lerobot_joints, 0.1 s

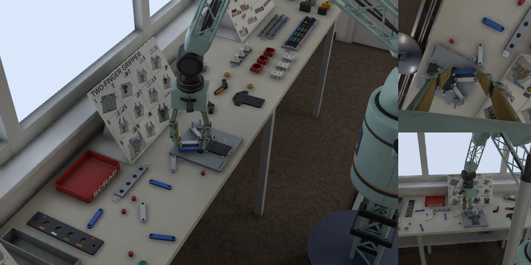R joints -26 47 113 1 20 -84, 671 310 867, 1 1 -100, 94 33 1, 87. Torso joints 192. Base. Camera -1 1554 2105, 35 -68 -65, -89 -46 0
{"j1.pos": -25.7, "j2.pos": 46.8, "j3.pos": 113.0, "j4.pos": 0.5, "j5.pos": 19.6, "j6.pos": -83.9, "grip.pos": 50, "t1.pos": 192.2, "forward.pos": 0.0, "left.pos": 0.0, "turn_left.pos": 0.0}

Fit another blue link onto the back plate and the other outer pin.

{"j1.pos": -25.8, "j2.pos": 44.8, "j3.pos": 112.4, "j4.pos": 0.4, "j5.pos": 22.9, "j6.pos": -82.7, "grip.pos": 50, "t1.pos": 192.3, "forward.pos": 0.0, "left.pos": -0.2, "turn_left.pos": 0.0}
